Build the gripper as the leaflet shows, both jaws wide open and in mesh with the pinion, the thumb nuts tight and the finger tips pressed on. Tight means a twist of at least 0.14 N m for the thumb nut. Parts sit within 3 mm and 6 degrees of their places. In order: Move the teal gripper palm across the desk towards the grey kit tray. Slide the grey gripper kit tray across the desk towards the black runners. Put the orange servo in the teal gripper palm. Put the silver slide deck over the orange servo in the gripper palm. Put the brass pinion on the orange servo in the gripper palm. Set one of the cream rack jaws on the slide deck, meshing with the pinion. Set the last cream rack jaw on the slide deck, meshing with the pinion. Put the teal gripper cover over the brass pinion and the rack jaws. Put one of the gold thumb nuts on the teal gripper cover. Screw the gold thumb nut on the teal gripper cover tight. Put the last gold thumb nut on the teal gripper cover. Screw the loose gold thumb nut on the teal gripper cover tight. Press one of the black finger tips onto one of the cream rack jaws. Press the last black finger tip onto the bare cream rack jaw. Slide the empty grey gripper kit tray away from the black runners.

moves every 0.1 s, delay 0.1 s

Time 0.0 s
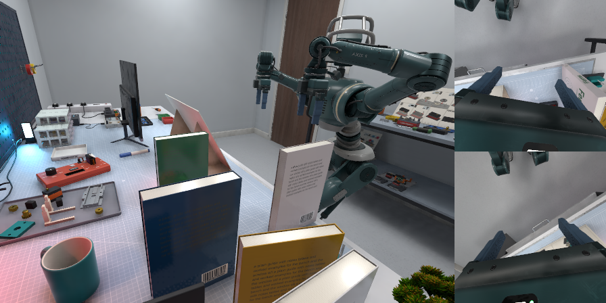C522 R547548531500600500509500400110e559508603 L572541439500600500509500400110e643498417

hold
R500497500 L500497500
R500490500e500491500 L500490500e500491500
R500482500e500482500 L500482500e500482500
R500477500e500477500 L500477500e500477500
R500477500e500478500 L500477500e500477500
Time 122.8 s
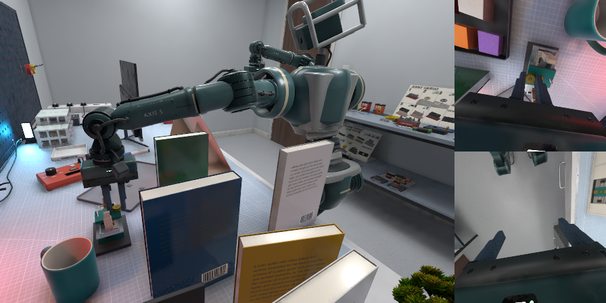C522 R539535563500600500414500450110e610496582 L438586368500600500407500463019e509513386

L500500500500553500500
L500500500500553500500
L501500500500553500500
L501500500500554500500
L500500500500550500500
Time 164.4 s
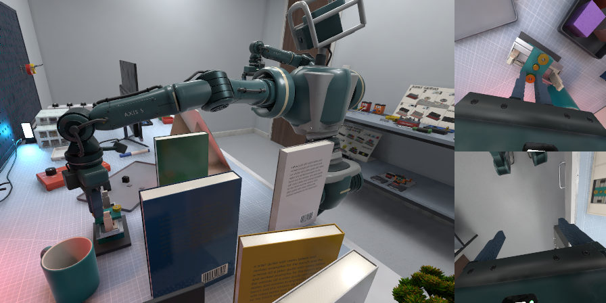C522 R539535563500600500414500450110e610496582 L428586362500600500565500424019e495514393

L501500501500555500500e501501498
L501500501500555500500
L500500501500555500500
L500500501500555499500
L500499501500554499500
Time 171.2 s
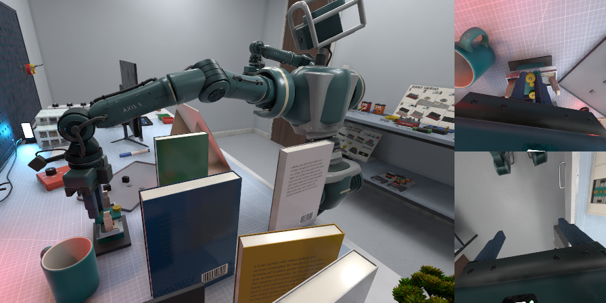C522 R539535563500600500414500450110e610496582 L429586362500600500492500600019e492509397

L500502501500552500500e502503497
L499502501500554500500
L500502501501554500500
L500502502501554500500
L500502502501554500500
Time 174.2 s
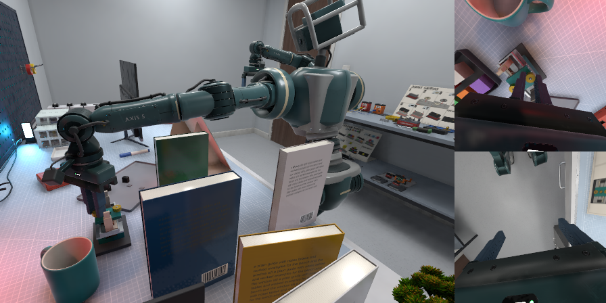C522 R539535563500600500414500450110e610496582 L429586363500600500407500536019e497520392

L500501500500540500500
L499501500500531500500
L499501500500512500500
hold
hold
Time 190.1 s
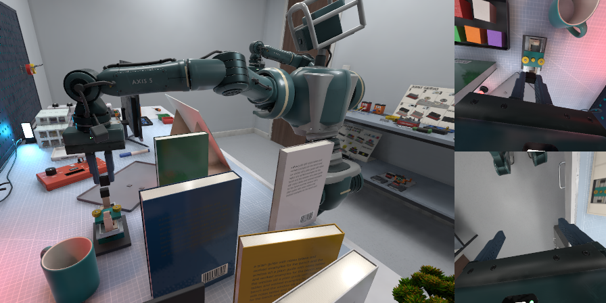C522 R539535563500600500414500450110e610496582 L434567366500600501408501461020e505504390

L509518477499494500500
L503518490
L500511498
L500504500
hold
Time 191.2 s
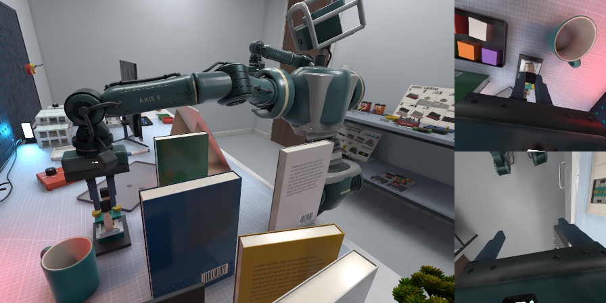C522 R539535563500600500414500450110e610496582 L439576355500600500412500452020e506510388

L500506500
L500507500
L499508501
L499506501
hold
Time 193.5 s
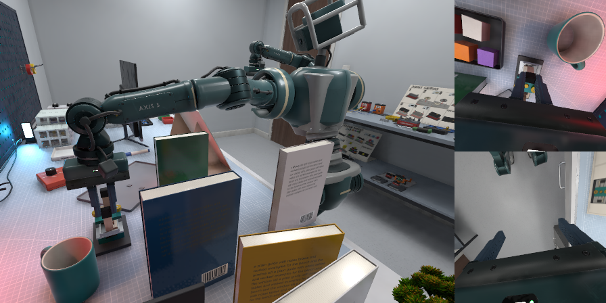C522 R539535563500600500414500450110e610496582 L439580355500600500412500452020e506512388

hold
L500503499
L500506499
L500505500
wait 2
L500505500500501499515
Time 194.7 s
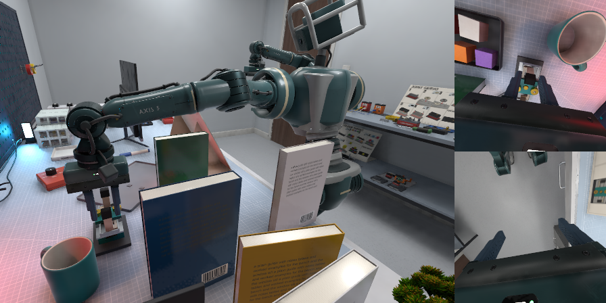C522 R539535563500600500414500450110e610496582 L439581355500600500412500453034e505513388

L501473509
L499471527
L496476543500499499500
L495484552500496499500
L494492556500492499500
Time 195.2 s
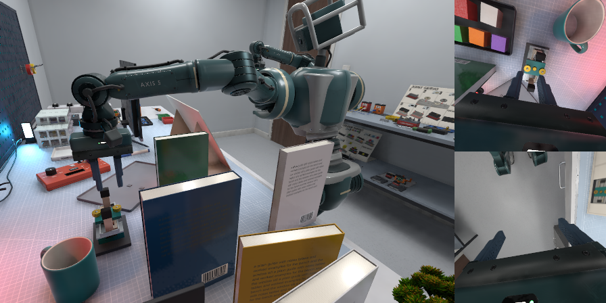C522 R539535563500600500414500450110e610496582 L437568368500600500413500451031e509503389

L493498556500489499500e496484508
L493503555500487499500e491486510
L494506554500487499500
L495507554501487500500
L495509554501486500500
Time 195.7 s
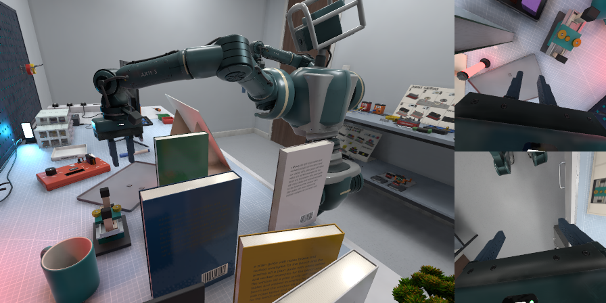C522 R539535563500600500414500450110e610496582 L433568397502600499425501434031e506495393

L494511554500486500500
L494514554500487500500
L496516554500487500500
L499516553500486500500
L501517554501486501500
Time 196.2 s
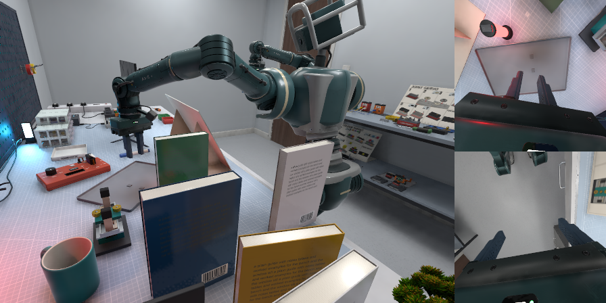C522 R539535563500600500414500450110e610496582 L430575426502600499444500417031e496495399

L503519553501487501500
L503521552501487501500
L503524551500486501500
L503527549500488501500
L503529545501491501500
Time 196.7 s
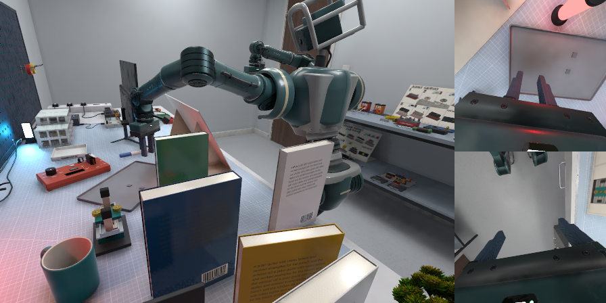C522 R539535563500600500414500450110e610496582 L430587454501600499466500406031e484501407

L503529535501495501500
L503526520
L502518509
L501508502
L500502500500500500500
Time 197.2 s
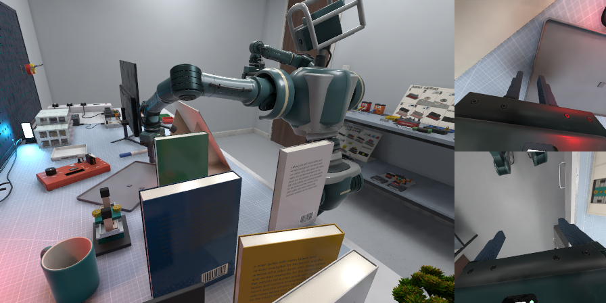C522 R539535563500600500414500450110e610496582 L431599467500600500472500404031e475512414

hold
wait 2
L500504499500500500484
L499508499
L499510499
L500509498
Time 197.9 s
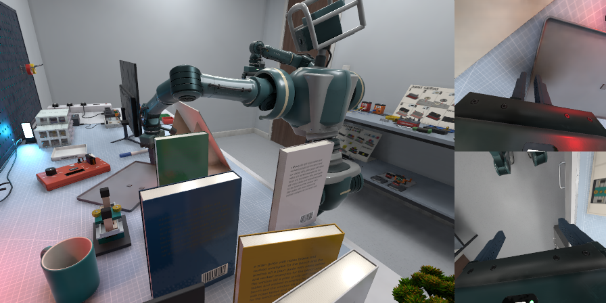C522 R539535563500600500414500450110e610496582 L431602467500600500472500404014e475512415

hold
L500502500
hold
hold
L500500500500499500486
hold
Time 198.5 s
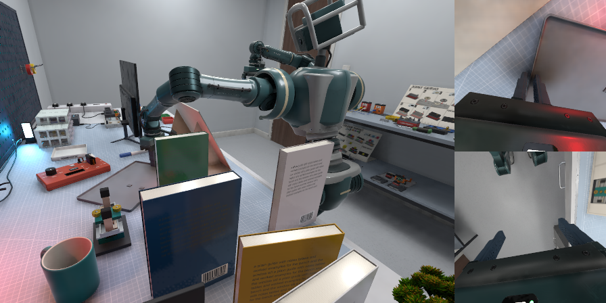C522 R539535563500600500414500450110e610496582 L431604467500600500472500404015e474513415

hold
hold
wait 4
L500500497500503500500
L499500494500506500500
L497499489500509500500
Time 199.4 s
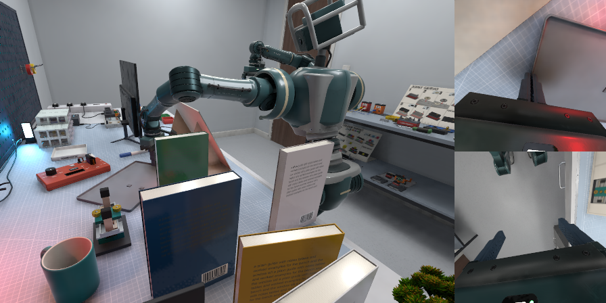C522 R539535563500600500414500450110e610496582 L431604466500600500471500404003e474513415

L496499485500511500500
L494500481500512500500
L493500478500512500500
L493500476500510500500
L493500476500509500500
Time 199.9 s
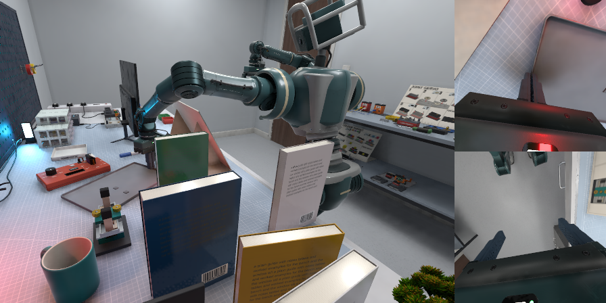C522 R539535563500600500414500450110e610496582 L429604458500600500453500412003e476510413

L492500476500508500500
L492500475499507500500
L493499475499507501500
L494499475500506500500
L493499476500506500500
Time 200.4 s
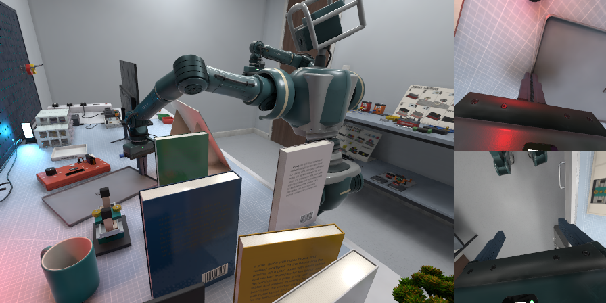C522 R539535563500600500414500450110e610496582 L425604445500600500440500420003e479506411

L494500476500506500500
L494500475500506500500
L494500475499506500500
L493500476499506501500
L494500476500507500500
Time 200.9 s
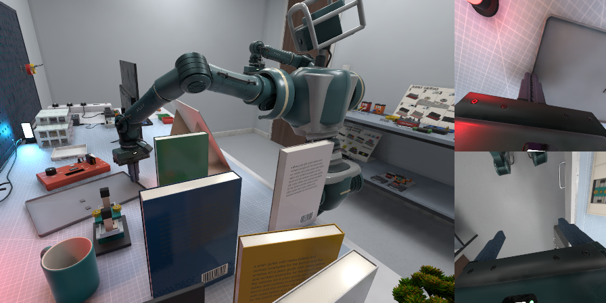C522 R539535563500600500414500450110e610496582 L422604431500600501431501428003e481505409

L494500475500508500500
L494500475500508500500
L493500476499509500500
L493500477499510500500
L494500479500509500500
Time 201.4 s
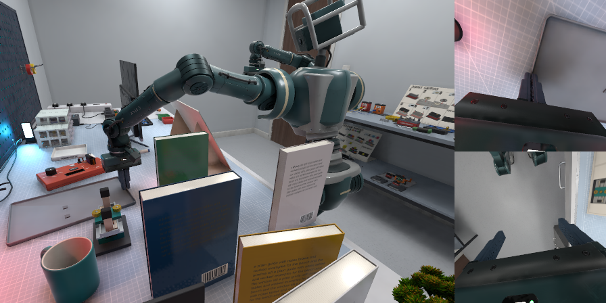C522 R539535563500600500414500450110e610496582 L419604418500600500421500439003e482506407

L495500482500508500500
L496500487499506500500
L497500492499505501500
L498500496
L499500498500501500500
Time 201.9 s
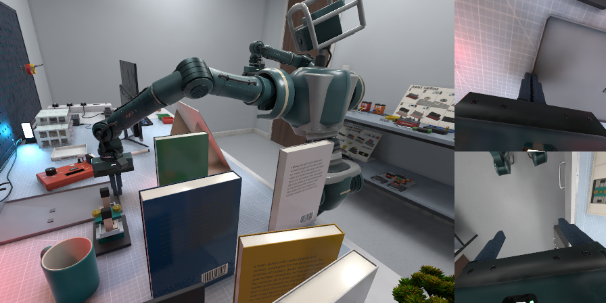C522 R539535563500600500414500450110e610496582 L417604410500600500413500450003e482508407

hold
L500500500
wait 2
L500500500500500500540
L500500500500500500540
L500500500500500500540
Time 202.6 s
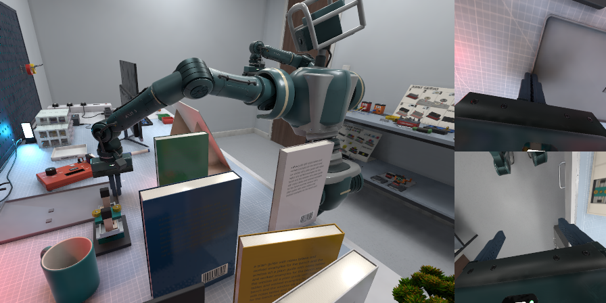C522 R539535563500600500414500450110e610496582 L417604409500600500413500451003e482509407

L500500500500500500540
L500500500500500500540
L500500500500500500540
L500500500500500500540
L500500500500500500533
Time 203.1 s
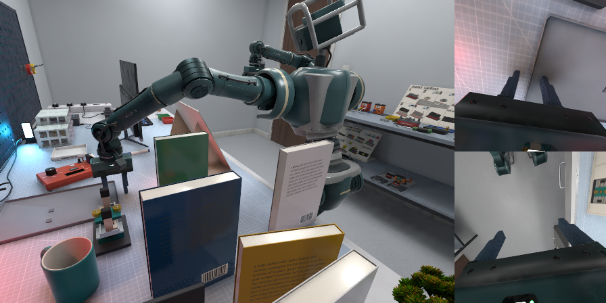C522 R539535563500600500414500450110e610496582 L417604409500600500413500451047e482509407

hold
hold
hold
hold
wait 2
L500494500
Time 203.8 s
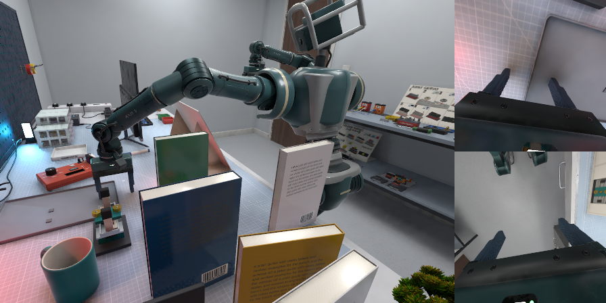C522 R539535563500600500414500450110e610496582 L417604409500600500413500451080e482509407

L500484500
L501472501
L501463502
L502456505
L504453510
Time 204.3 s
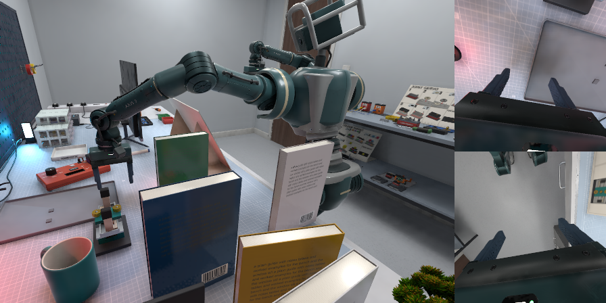C522 R539535563500600500414500450110e610496582 L417593410500600500413500451080e485504405

L506452514
L508453516
L508460516
L507471512
L504483508
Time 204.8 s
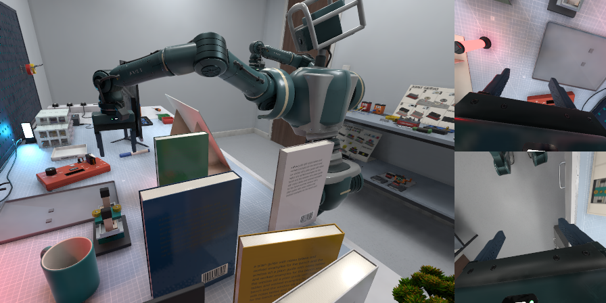C522 R539535563500600500414500450110e610496582 L420568417500600500413500451080e492493403

hold
hold
hold
hold
hold
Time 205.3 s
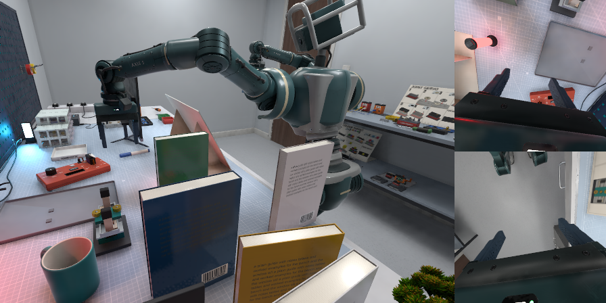C522 R539535563500600500414500450110e610496582 L421564419500600500413500451080e493491403

hold
hold
hold
hold
hold
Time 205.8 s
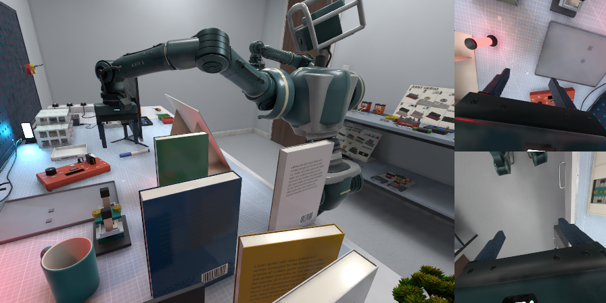C522 R539535563500600500414500450110e610496582 L421564419500600500413500451080e493492403

hold
hold
hold
hold
hold
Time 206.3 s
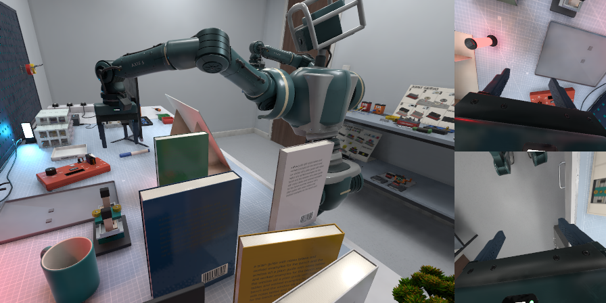C522 R539535563500600500414500450110e610496582 L421564419500600500413500451080e493492403

done
